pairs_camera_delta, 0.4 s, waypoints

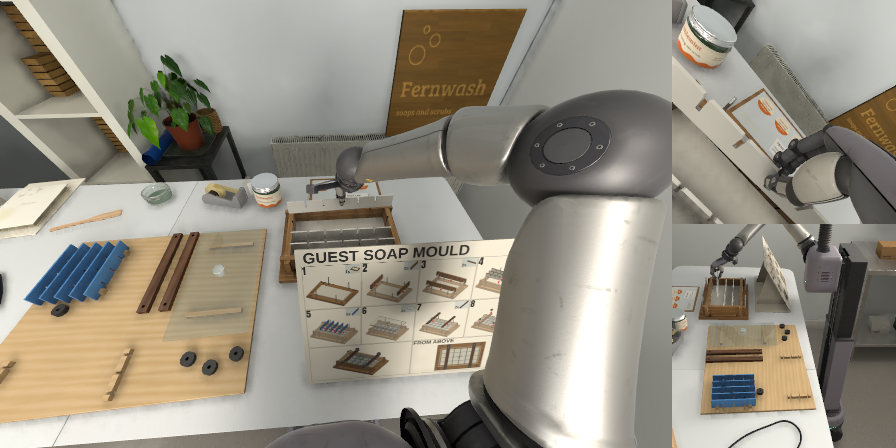R 15 -64 610, 0 66 75, -6 -75 66, 0, tips 13 35 104, 20 46 105, 6 46 105, -8 36 47. Base. Head -6 49. Camera 564, 0 -66 -75

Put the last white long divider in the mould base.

position x=-2 y=+23 z=+24 rotation rx=+0.0 ry=+0.2 rz=+0.1 thumb thumb_x=+1 thumb_y=+13 thumb_z=-5 index index_x=-1 index_y=-6 index_z=-2 middle middle_x=-1 middle_y=-8 middle_z=-4 ring ring_x=+0 ring_y=-1 ring_z=+1 | base forward=+0 left=+0 turn_left=+0.0
